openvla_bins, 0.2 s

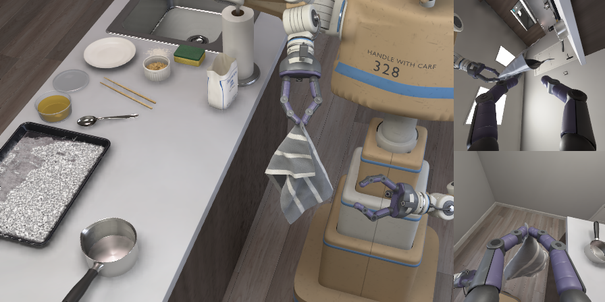R 158 -72 1385, -5 96 -29, -100 -3 6, 0, tips 0 -11 148, 0 4 148. L 340 111 1602, -95 -14 -29, -20 96 18, 40, tips 0 29 146, 0 -28 146. Camera 2239, -2 -71 -71

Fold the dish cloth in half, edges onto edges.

133 124 123 128 128 128 0 128 128 128 128 128 128 123 123 125 152 126 143 81 128 128 128 128 128 128
